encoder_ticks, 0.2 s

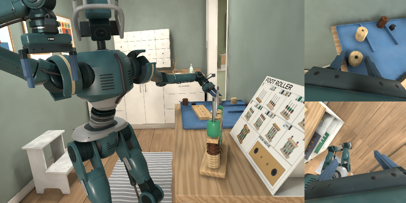R joints 17 119 19 123 -45 102 -141, 259 -326 345, 0 0 -100, 0 -100 0, 110. L joints 136 123 -115 55 -76 65 -65, 226 792 52, 73 9 -68, 12 -99 0, 60. Torso joints 407. Base. Camera 841 -560 408, -66 71 -25, 74 67 -7
2239,3406,2266,3447,1535,3205,438,110,3597,3442,738,2670,1183,2784,1306,60,407,0,0,2048

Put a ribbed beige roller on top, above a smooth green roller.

2239,3405,2266,3447,1534,3205,438,110,3616,3442,710,2656,1188,2772,1292,60,407,0,0,2048
